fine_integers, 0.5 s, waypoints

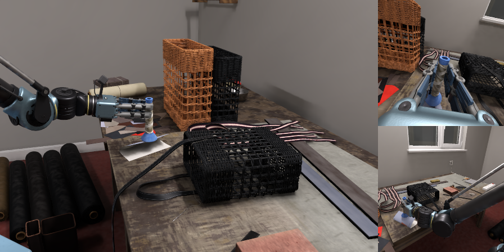R 518 577 156, 69 71 -16, 71 -70 -6, 24. Camera 1115 -279 496, -42 83 -36, 89 45 1
51793,57739,15582,-19139,-7457,-15850,2423

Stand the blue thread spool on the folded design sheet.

52626,57404,11692,-19277,-7379,-15798,121
